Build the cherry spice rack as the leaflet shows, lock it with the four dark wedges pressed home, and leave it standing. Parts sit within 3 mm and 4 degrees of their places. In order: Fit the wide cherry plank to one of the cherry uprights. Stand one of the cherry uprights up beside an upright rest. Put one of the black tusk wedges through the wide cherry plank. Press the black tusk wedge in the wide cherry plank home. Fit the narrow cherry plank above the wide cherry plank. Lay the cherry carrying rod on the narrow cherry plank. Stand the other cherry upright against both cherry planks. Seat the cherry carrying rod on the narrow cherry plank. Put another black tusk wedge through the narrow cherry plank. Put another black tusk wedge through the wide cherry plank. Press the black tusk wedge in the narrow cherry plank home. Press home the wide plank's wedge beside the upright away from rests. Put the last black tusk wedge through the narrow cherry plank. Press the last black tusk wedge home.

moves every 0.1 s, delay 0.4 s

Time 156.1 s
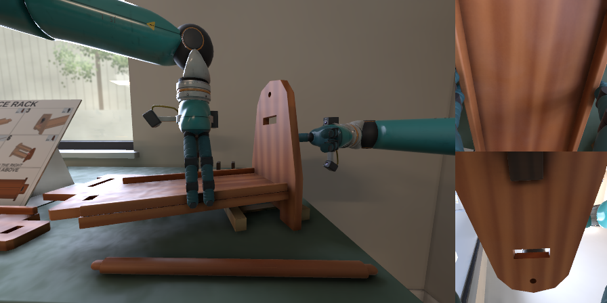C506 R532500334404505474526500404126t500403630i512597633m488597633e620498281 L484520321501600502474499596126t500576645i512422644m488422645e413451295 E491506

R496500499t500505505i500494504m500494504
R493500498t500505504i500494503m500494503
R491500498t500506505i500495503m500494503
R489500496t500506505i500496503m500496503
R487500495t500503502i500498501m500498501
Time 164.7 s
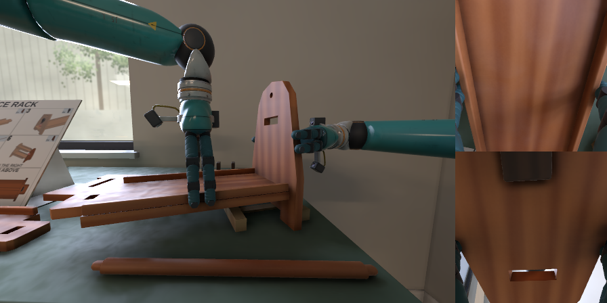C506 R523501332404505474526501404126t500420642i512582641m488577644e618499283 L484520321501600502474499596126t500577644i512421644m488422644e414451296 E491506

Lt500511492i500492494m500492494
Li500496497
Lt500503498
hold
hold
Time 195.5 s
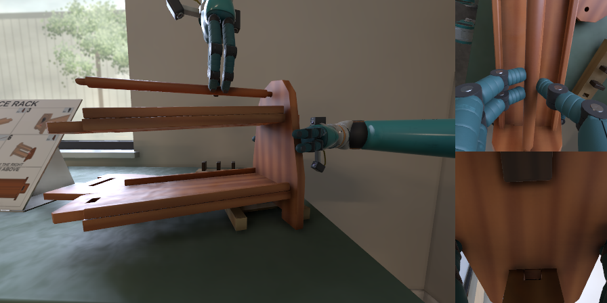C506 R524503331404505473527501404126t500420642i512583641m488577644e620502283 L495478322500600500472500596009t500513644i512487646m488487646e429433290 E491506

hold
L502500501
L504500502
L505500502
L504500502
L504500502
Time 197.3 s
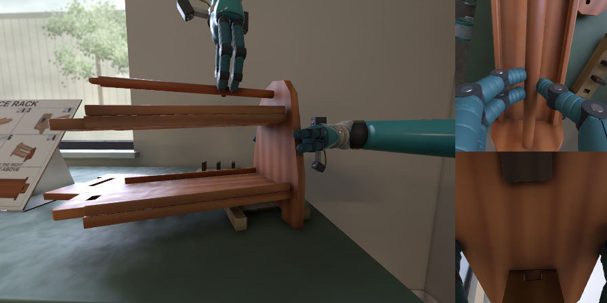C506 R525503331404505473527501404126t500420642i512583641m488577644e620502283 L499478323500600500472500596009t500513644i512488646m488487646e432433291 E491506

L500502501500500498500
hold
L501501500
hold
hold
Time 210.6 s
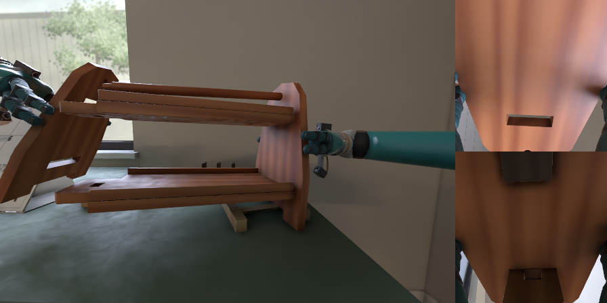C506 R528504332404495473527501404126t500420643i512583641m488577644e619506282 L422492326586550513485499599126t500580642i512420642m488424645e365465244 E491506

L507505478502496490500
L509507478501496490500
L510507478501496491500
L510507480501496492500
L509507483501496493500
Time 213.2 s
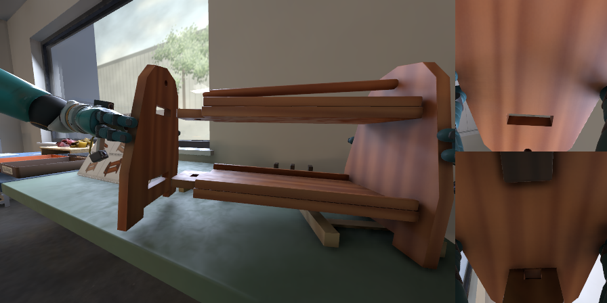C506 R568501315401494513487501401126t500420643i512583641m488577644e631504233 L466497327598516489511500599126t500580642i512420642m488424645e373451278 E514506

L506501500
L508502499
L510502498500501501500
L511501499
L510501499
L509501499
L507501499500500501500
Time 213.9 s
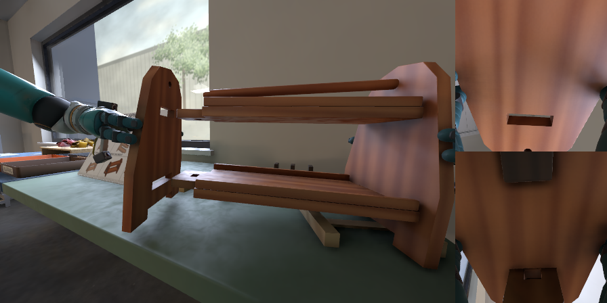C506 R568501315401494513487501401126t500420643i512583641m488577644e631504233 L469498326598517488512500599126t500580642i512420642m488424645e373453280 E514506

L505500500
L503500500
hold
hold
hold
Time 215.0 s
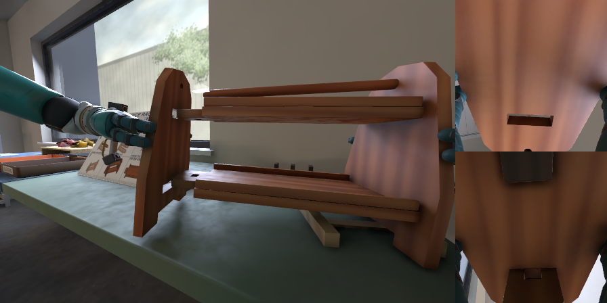C506 R568501315401494513487501401126t500420643i512583641m488577644e631504233 L473498325598518488512501599126t500580642i512420642m488424645e373455282 E514506

L504499500t500473508i500516506
L503500499
hold
L502500500
hold
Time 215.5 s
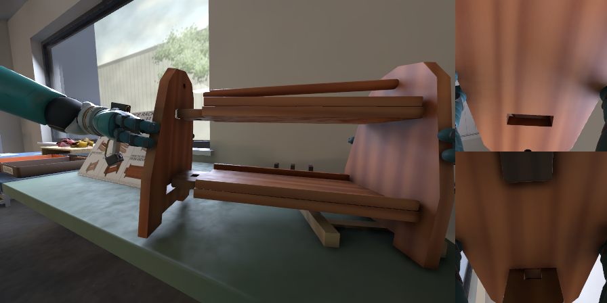C506 R568501315401494513487501401126t500420643i512583641m488577644e631504233 L475498325598518488513501599126t500580642i512420642m488424645e373456282 E514506

hold
L502500501
hold
L503500501500501501500
L503500501500501502500
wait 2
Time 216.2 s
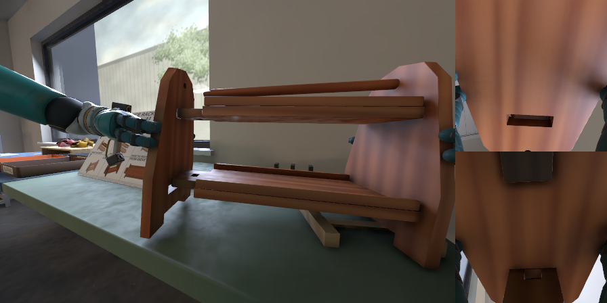C506 R568501315401494513487501401126t500420643i512583641m488577644e631504233 L475499325598518488512501599126t500580642i512420642m488424645e373456282 E514506

hold
hold
R503506500 L501499500
R503506500499501499500 L501497500
L501496500
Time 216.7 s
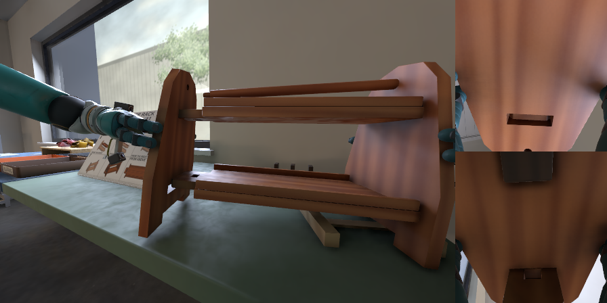C506 R568501315401494513487501401126t500420643i512583641m488577644e631504233 L476499326597519487513501599126t500580642i512420642m488424645e373456283 E514506

R503507500500500499500 L502495500
R502507501500500499500 L501495500
L501496501
R501506500499501499500 L501497501
L501497501
R502506501500500499500
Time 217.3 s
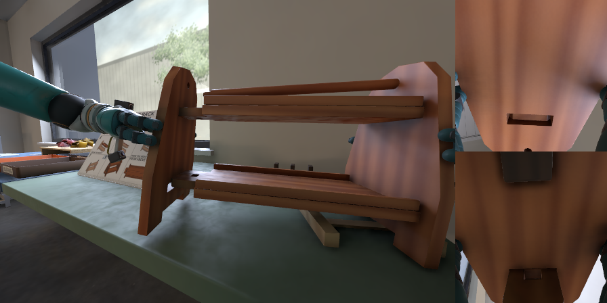C506 R568501315401495513487501401126t500421643i512583641m488577644e631504233 L476497325597519487513501599126t500580642i512420642m488424645e373455282 E514506

hold
hold
hold
L501500500
L501501499
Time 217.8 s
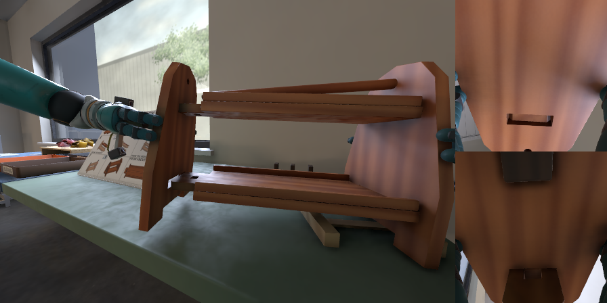C506 R568501315401496513487501401126t500421643i512583641m488577644e631503233 L476496325597519487513501599126t500580642i512420642m488424645e373455282 E514506

L501501499500500499500
hold
L501500500500500498500
L502501500
L502501501499500498500
L501500501499500498500
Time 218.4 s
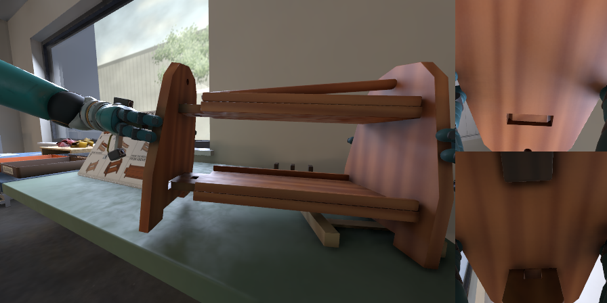C506 R567501315401496513487501401126t500421643i512583641m488577644e631503233 L476496325597518487513501599126t500580642i512420642m488424645e373455282 E514506

L501499500500500498500
Lt500472509i500515506
L501500500500500499500
hold
hold
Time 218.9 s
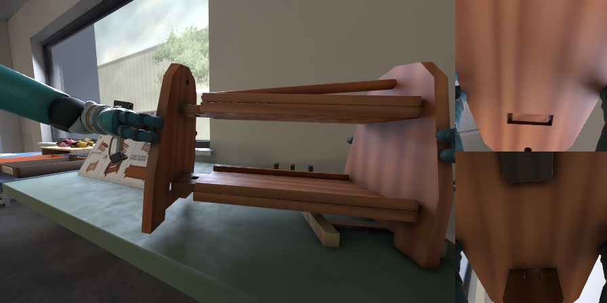C506 R567501315401497513487501401126t500421643i512583641m488577644e631503233 L476497325598515487513501599126t500580642i512420642m488424645e373457283 E514506

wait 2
L502500501
L502500502499499500500
L502499502499499499500
L502500500
L502500500500500499500
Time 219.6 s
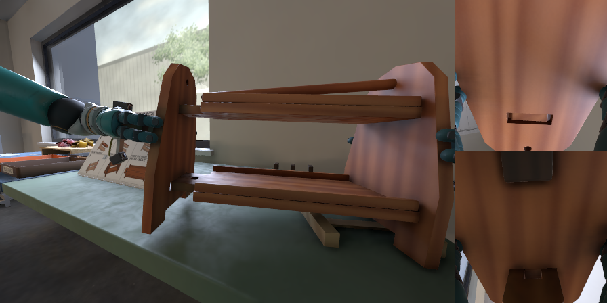C506 R567501315401497513487501401126t500421643i512583641m488577644e631503233 L476497325598514487513500599126t500580643i512419642m488424645e373457283 E514506

hold
hold
L502500500
L503500500500500499500
R502506500 L503501500
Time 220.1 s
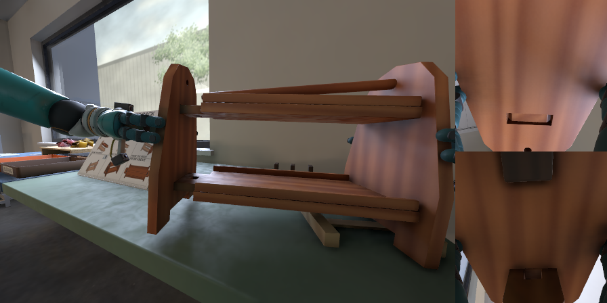C506 R567501315401497513487501401126t500421643i512583641m488577644e631503233 L477497326598512488512501599126t500580643i512419642m488424645e373457283 E514506

R501506500 L504501500499500499500
R501505500499500499500 L505501500499500499500
R501505500499500498500 L505501500500500498500
R500505500 L505502500
R500505500500500499500 L505502500499500498500
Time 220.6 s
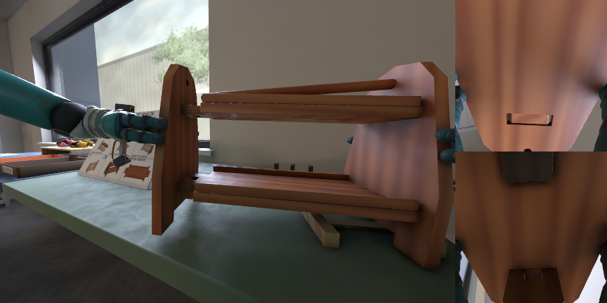C506 R567501315401497513487501401126t500421643i512583641m488577644e631503233 L478497325599511488512501599126t500580643i512419642m488424645e374458284 E514506

R500504500500500499500 L504502499
R499504500500500498500 L503502499500500499500
R499504500 L503502500500500498500e502500503
R499503500500500499500 L503502500
R499503500500500499500 L503501500
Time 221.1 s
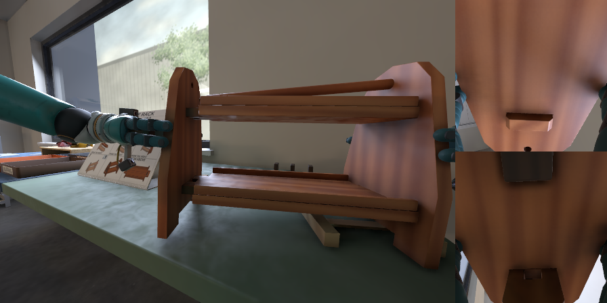C506 R567501315401499513487501401126t500421643i512583641m488577644e632502233 L480499325599508488512501599126t500580643i512419642m488424645e374461286 E514506

R499503500500500498500 L501501500499499499500
R499502500 L500502500
R499502499 L500502500500500499500
R499502499 L501501500500500499500
hold
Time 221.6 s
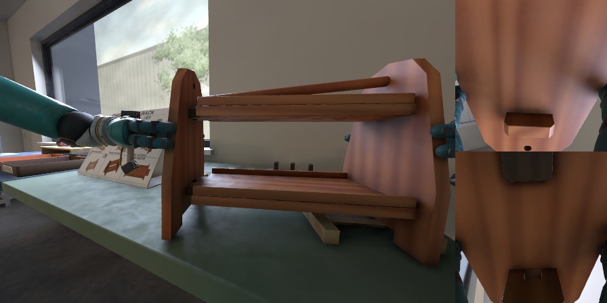C506 R566500315401502513487501401126t500421643i512583641m488577644e632501234 L480499325599505488512501599126t500580643i512419642m488424645e374461287 E514506

hold
Rt500514505i500492503m500486505 L501499500500500499500
R500501500t500501500i500500501m500500501 L501499500500500498500
R500500500t500499499i500502499m500501499 L501498500499500498500
R500499500t500498499i500503498m500502498 L501498500499500498500
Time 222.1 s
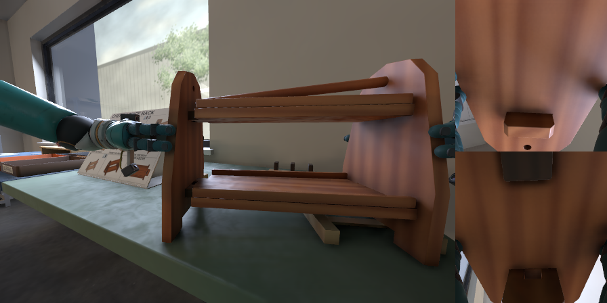C506 R565500315401502513487501401126t500420642i512583641m488577644e632501234 L480500325599504488512501599126t500580643i512419642m488424645e375462287 E514506

R501499499t500497498i500503497m500502498 L502498499500500497500
R502499499t500491494i500508494m500509494 L501499500500500497500
R506498499t500488491i500511493m500513492 L501499500
R510495499500500499500t500491493i500507496 Lt500474507m500526507
R512487499499500495500i500501499
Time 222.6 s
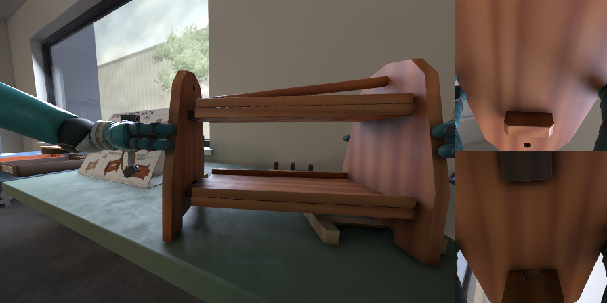C506 R565500315401502512488501401126t500417640i512586639m488580642e632500234 L481499325599500488512501599126t500580643i512419642m488424645e375463288 E514506

R512479499499500492500t500499499
R508471499499500488500i500499500
R504467500498500485500
R502468500498500485500
R502473499498500488500
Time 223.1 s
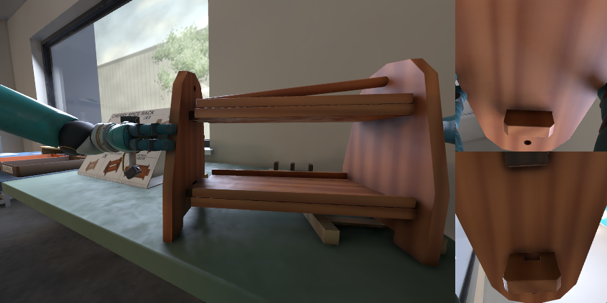C506 R570495315401508513487501401126t500406632i512593634m488593635e634494233 L481499325599499488512500599126t500579643i512419642m488424645e375463288 E514506

R503481499499500491500
R502488499499500494500
R501494500
hold
hold
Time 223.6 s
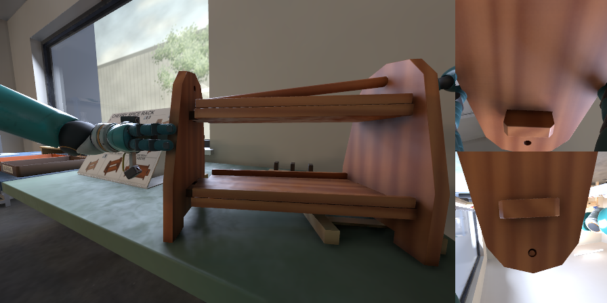C506 R572480314406532512488501401126t500406632i512593634m488593635e637479235 L481499325599499488512500599126t500579643i512419642m488424645e375464288 E514506

hold
hold
R499497499500500497500t500502502i500495503m500497501
R498492499500500494500t500510508i500487509m500489507
R496486500499500491500
R495483500498500489500t500511508i500489508m500489508
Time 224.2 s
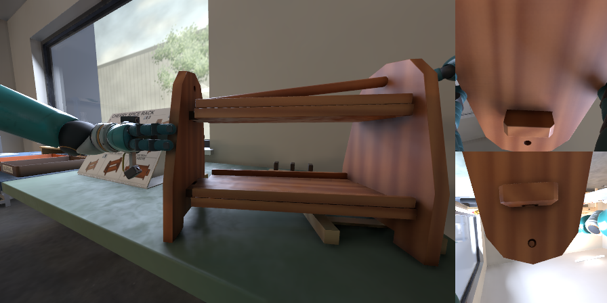C506 R572479314407534512488500401126t500406632i512593634m488593635e636477236 L481499325599499488512500599126t500579643i512419642m488424645e375463288 E514506

R495480500498499486500t500511507i500489506m500489507
R495477500498499484500t500511505i500488504m500489505
R495476500498500484500t500510503i500488502m500487503
R494477500498500484500t500508501i500489501m500489501
R491480501498500483500i500488500m500487500
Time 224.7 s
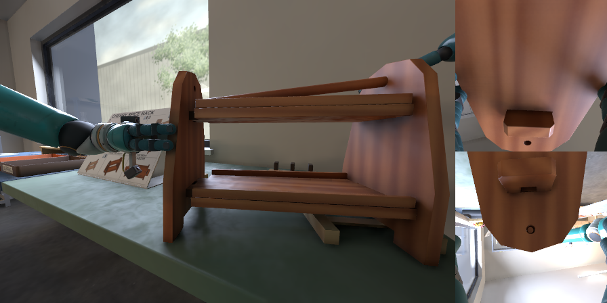C506 R571472314414550510488500401126t500419642i512578644m488580643e635470240 L481499325599499488512500599126t500579643i512419642m488424645e375463288 E514506

R487483503499500483500t500503500i500488500m500488500 Lt500475507i500516506m500527507
R481487503499500484500t500508500i500488500m500488500
R477491503498500484500t500510500i500488500m500488500
R473495503498500483500t500510500i500488500m500488500
R471498503498500483500t500509500i500488500m500488500
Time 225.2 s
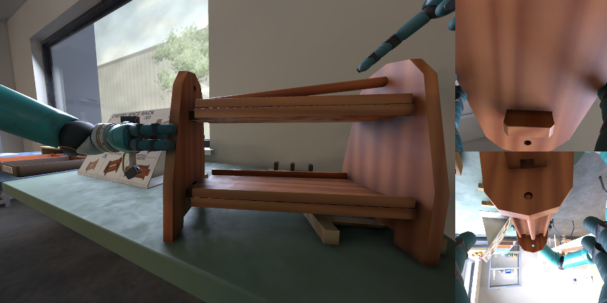C506 R567461315434574508489500401111t500431645i512559647m488560647e629459253 L481499325599499488512500599126t500579643i512419642m488424645e375464288 E514506

R469500503498500484500t500509500i500488500m500488500
R468500504499500484500t500509500i500488500m500488500e471474523
R466502504499500484500t500510500i500488500m500488500e470468518
R465504504498500485500t500510500i500488500m500488500e467468516
R462509504498500486500t500511500i500495500m500495500e463474518
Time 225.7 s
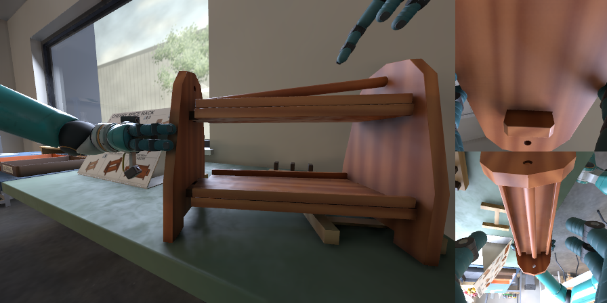C506 R551459317462592504489500401076t500447646i512539647m488540647e617449269 L481499325599499488512500599126t500579643i512419642m488424645e375464288 E514506

R459512503499500486500t500510500i500495500m500495500e459477518
R457515503499500486500t500512500m500497500
R458518503499499487500t500512500i500498500m500497500
R462518503499499489500t500503499i500496499m500496499e455491515
R467516503499500491500t500510497i500491498m500490498e459486507
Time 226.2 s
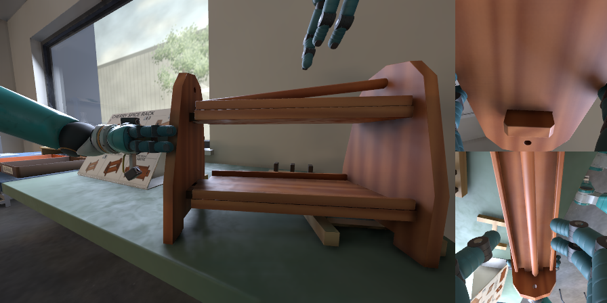C506 R533464319487599501489500401051t500461646i512528647m488529647e597435279 L481500325599499488512500599126t500579643i512419642m488424645e375464288 E514506

R475511502500500493500t500503500i500498500m500499500
R484507502500500495500t500510498i500496499m500496499
R493504501t500499501i500505501m500505501
Rt500498501
hold
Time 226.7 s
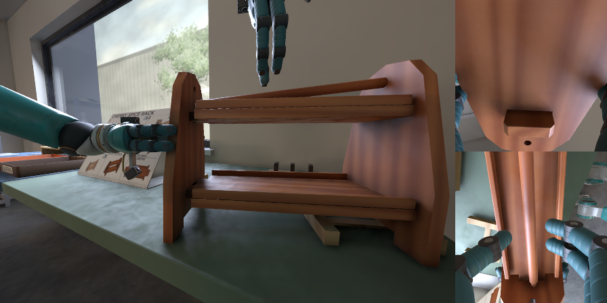C506 R515472321507600499489500401030t500474644i512521646m488521645e574429285 L481500325599499488512500599126t500579643i512419642m488424645e375464288 E514506

R500500500
Rt500504500i500497500m500496500
R500502500t500503500i500497500m500497500 L500499500
R501505499t500512497i500491498m500491498 L499499499
R502508500t500502500i500498500m500498500
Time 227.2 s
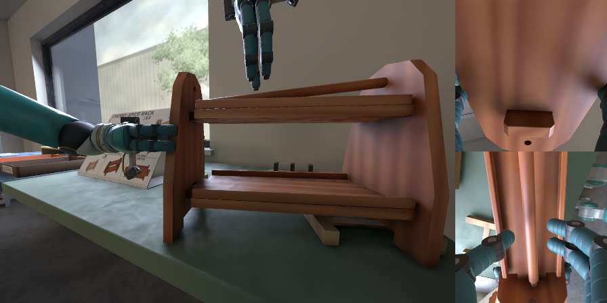C506 R513473321509600499489500401035t500473645i512525646m488526646e572429286 L481500325599499488512500599126t500579643i512419642m488424645e375464288 E514506

R502511500t500510497i500492498m500492498
R502512500t500496501i500502501m500502501 L500499500
R501511500
R501508500t500494502
R500506500
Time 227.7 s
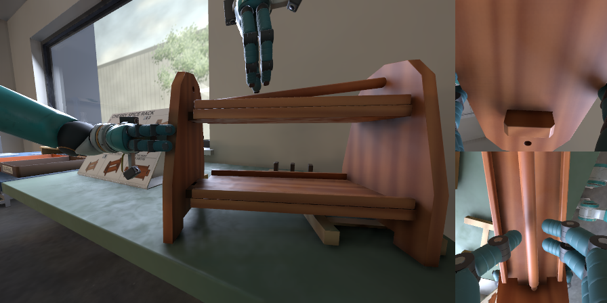C506 R513476321509600499489500401020t500481644i512519646m488519646e573431287 L480500325599499488512500599126t500579643i512420642m488425645e375463288 E514506

R500503500
hold
hold
Rt500505500i500495500m500496500
hold
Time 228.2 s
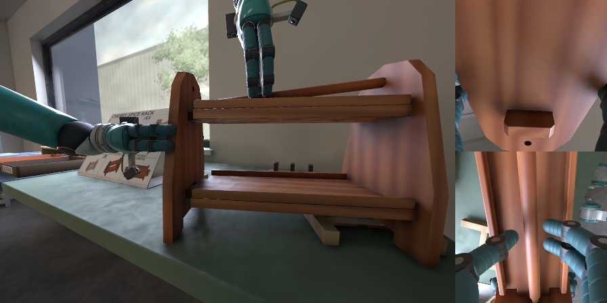C506 R514480321509600499489500401026t500477645i512521646m488521646e574433287 L480500325599499488512500599126t500579643i512419642m488425645e375463288 E514506

Rt500505500m500495500
Rt500505500i500495500m500495500
Rt500505500i500495500m500495500
Rt500505500i500495500m500495500
Rt500499500i500500499m500498500
Rt500506497i500496498m500496498
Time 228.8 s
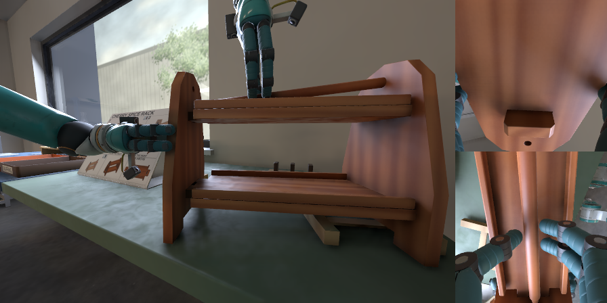C506 R514480321509600499489500401016t500483645i512516646m488516646e574433287 L480500325599499488512500599126t500579643i512419642m488425645e375463288 E514506

Rt500512495i500492497m500492497
Rt500516493i500489496m500490496
Ri500489496m500490496
Ri500488496m500489496
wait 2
R500499500
R500498500500500501500
R500496500500500503500
R501494500501500504500
R501493500501500504500
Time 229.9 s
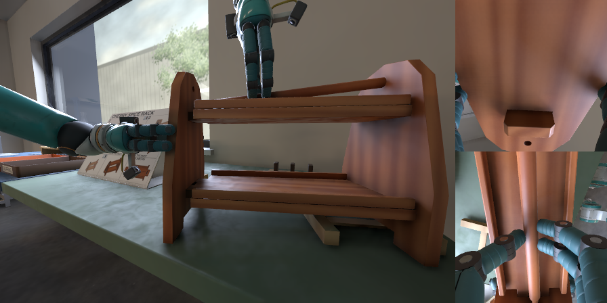C506 R514480321509600499489500401010t500486645i512513646m488513646e574432287 L480500325599499488512500599126t500579643i512419642m488425645e375463288 E514506

R501493500501500503500 Lm500528507
R500494501500500503500
R500494500500501503500
R501496500500501503500
R501497500
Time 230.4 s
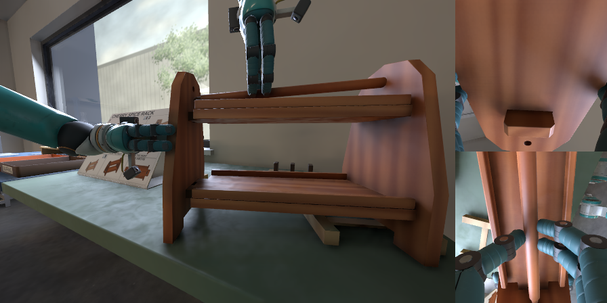C506 R514477321503600500489500401010t500486645i512513646m488513646e577432286 L480500325599499488512500599126t500579643i512420642m488425645e375463288 E514506

hold
hold
hold
L500498500
R500499500
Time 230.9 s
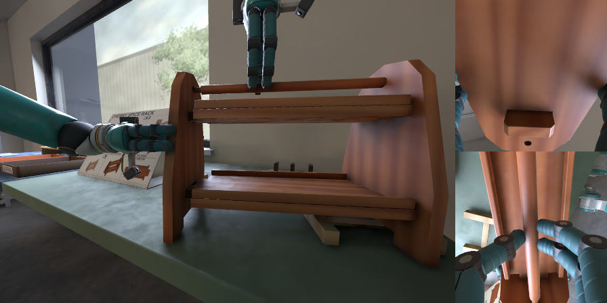C506 R514475321499600500488500401010t500486645i512513646m488513646e578432286 L480500325599499488512500599126t500579643i512420642m488425645e375463288 E514506

R500499500500500501500 L501498499
L503498499
L504498499
L503498499
L503499499
L503499499
L503499499
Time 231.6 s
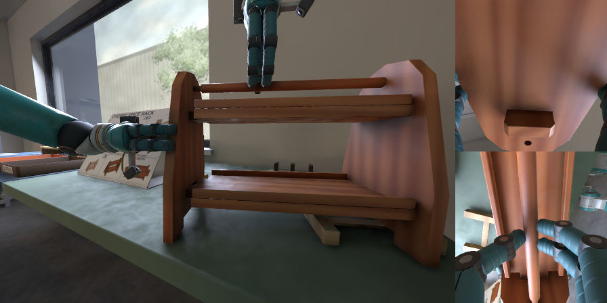C506 R514475321499600500488500401010t500486645i512513646m488513646e579432286 L481499325599499488512500599126t500579643i512420642m488425645e375464288 E514506

L503499500
hold
hold
hold
Rt500507497i500494498m500494498 Lt500488505i500507503m500514505
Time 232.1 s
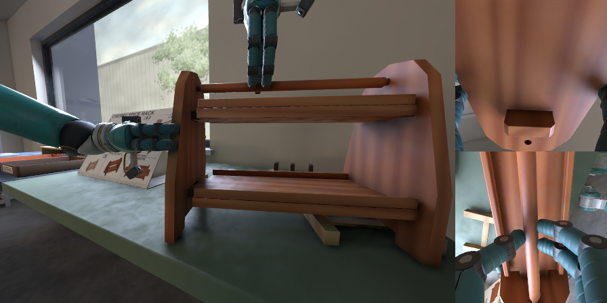C506 R514475321499600500488500401010t500486645i512513646m488513646e579432286 L482499325599499488512500599126t500579643i512420642m488425645e375464288 E514506

Rt500501500i500499500m500499500 Lt500501500i500500501m500500501
Rt500499500i500502500m500502500 Lt500501500i500498499m500499500
Rt500498500i500503500m500503500 Lt500502499i500497498m500498499
Rt500497500i500504500m500504500 Lt500502498i500496496m500497498
Rt500492500i500508500m500508500 Lt500508495i500492494m500490494
Rt500484500i500515500m500515500 Lt500515488i500482489m500484489
Rt500485500i500515500m500515500 Lt500511492i500486492
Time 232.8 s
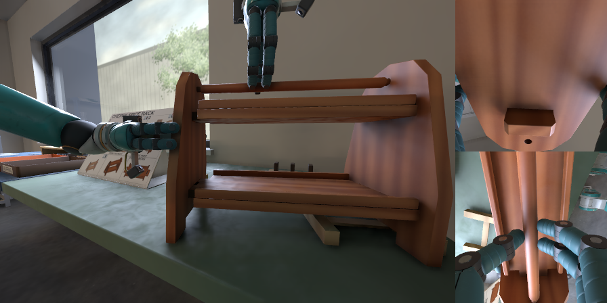C506 R514475321499600500488500401013t500484646i512515647m488515647e579432286 L482499325599499488512500599126t500582642i512418642m488423645e375464288 E514506

Lt500505496i500494496m500492494
Rm500505500 Li500503501
Li500505503
hold
Lt500499500i500502501
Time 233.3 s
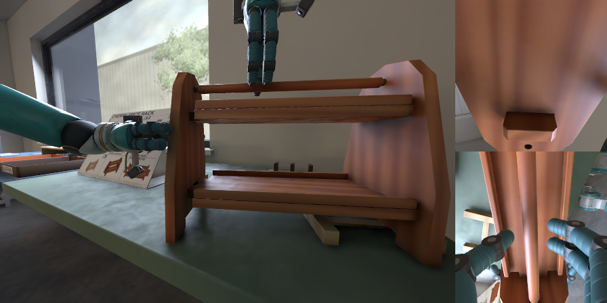C506 R514475321499600500489500401044t500469646i512530647m488530647e579432286 L482499325599499488512501599126t500595632i512402632m488408635e375464289 E514506

hold
R500497500 L498501500
R500491500 L495501500
R501485500 L490503501
R503480499 L485504502
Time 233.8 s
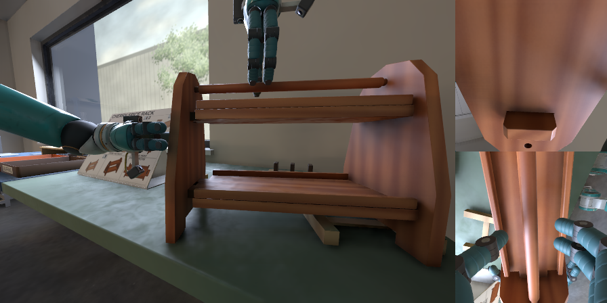C506 R514475321499600500489500401049t500466646i512533647m488533647e579432286 L482499325599499488512501599126t500594632i512407634m488407634e375464289 E514506

R504483499 L486504502
R502491499 L493502501
hold
L500500500
hold
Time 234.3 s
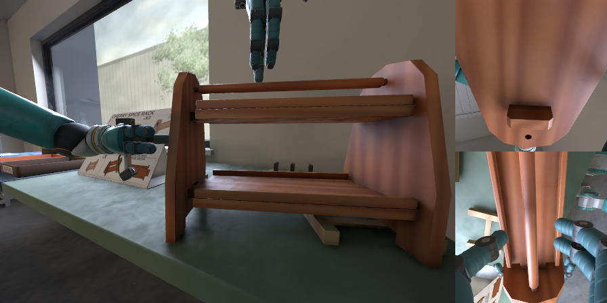C506 R515467321499600500489500401049t500466646i512533647m488533647e578429285 L477501326599499488512501599126t500594632i512407634m488407634e374463287 E514506

hold
hold
R500501501 L499500500
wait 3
R507498499500500501500t500492500i500508500m500508500 L500501500t500494506i500508506m500508506
R515496498501500503500t500483500i500516500m500517500 L499502499t500490508i500512508m500512508
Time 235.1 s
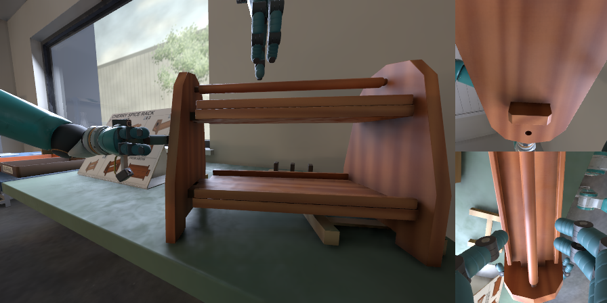C506 R515467321499600500489500401049t500466646i512533647m488533647e578429285 L476501326599499488512501599126t500594632i512407634m488407634e374463287 E514506

R526495496501500505500t500476500i500523500m500524500 L499503500t500489508
R535493495501500506500 L498505501t500485509i500513508m500513508
R543491495501500508500i500511499e543504480 L497507502t500487506i500512506m500512506
R547489495500500509500 L497508502t500490504i500511504m500511504
R547490494500500510500 L497509501501500501500t500493501i500511502m500511502
R545493494501500511500 L496510501i500513500m500513500
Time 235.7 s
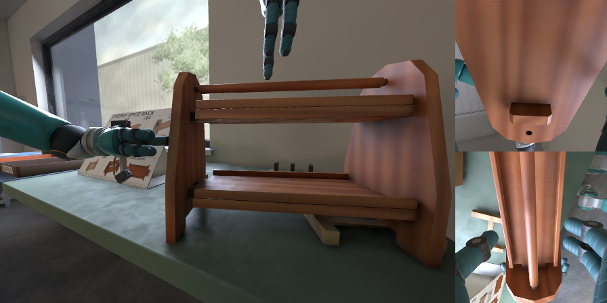C506 R523465320494600501488500401087t500447646i512551647m488551647e589430281 L476502326599499488512501599126t500584640i512418642m488417641e374463287 E514506

R542496495502500513500 L497510501t500497500i500512500m500512500
R539498496501500514500 L499510501t500494500i500504500m500505500
R537500496501500515500 L501509501t500490500i500503500m500503500
R536500496502500516500 L502509500t500495502i500505501m500506501
R535500496502500517500 L503507500t500500499i500502500m500502500
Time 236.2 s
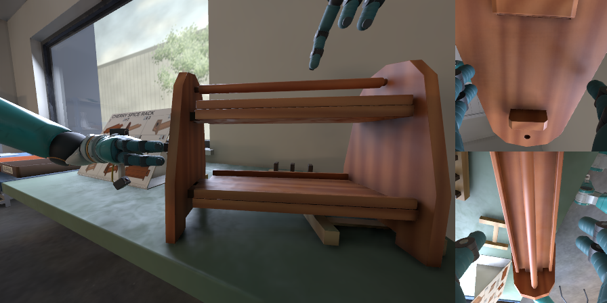C506 R547461317475597503488501401099t500441646i512558646m488558647e613436266 L474507327599500488512500599116t500570646i512437647m488437647e374465287 E514506

R534501497502500517500e521513470 L502506500t500498499
R532504498502500517500 L502504500t500496499
R528507498502500517500 Lt500492501i500506500m500506500
R520514498501500517500 Lt500484502i500513501m500513501
R513520498502500517500 L500500500t500500499i500499500m500499500
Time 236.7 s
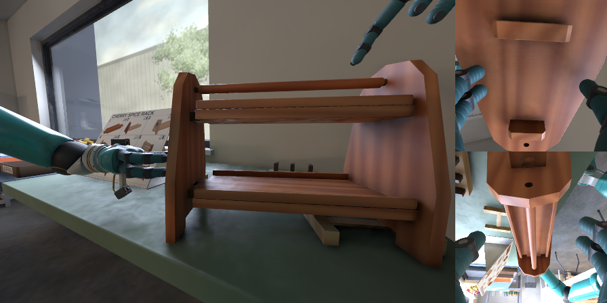C506 R566460315447585507488500401100t500441646i512558646m488558647e627445250 L474511327599500488512500599103t500563646i512443647m488443647e375469289 E514506

R509524499502500516500 Lt500505499m500494500
R507525499502500516500 Li500492499
R506525500502500517500
R507526500502500517500
R507527499502500517500
